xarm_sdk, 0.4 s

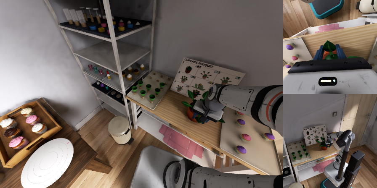R 347 -37 158, 9 -6 -99, 32 95 -3, 41. Base. Camera -2 177 641, 64 23 -74, 34 -94 0
arm.set_servo_cartesian([347.0, -37.5, 158.1, -178.2, 6.0, 161.2])
arm.set_gripper_position(314)
base.move(0.0, 0.0, 0.0)

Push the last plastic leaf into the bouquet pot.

arm.set_servo_cartesian([354.3, -39.8, 154.7, -178.0, 6.1, 161.2])
arm.set_gripper_position(239)
